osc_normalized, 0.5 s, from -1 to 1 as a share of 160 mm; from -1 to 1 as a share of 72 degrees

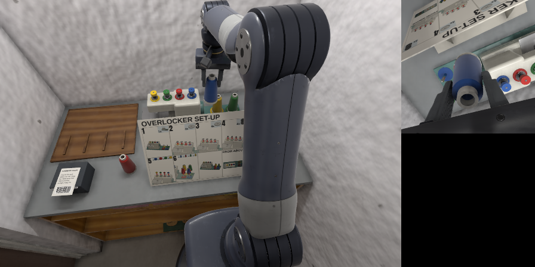R 567 34 353, 0 1 -100, 14 99 0, 43. Base. Head -7 54. Camera 14 144 817, 58 -7 -81, -13 -99 0

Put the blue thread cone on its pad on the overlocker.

[0.311, -0.620, -0.244, 0.000, 0.000, 0.000, 0.39, 0.000, 0.000, 0.000, 0.000, 0.000]
